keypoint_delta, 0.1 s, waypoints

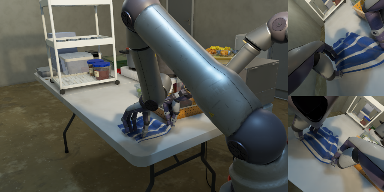R 100 444 961, -7 100 -5, -69 -1 72, 0, tips 17 42 138, 23 55 138, 6 53 139, -12 53 134. L -36 451 896, -8 100 -1, 64 4 -76, 47, tips 16 -20 136, 25 -83 138, 5 -83 138, -15 -84 134. Camera 481, -1 32 95, 100 3 0

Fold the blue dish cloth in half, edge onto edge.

R500500500t502522492i499488495m500493496r499501500 L496511504495501507501499500t500500500i500500500m500500500r500500500
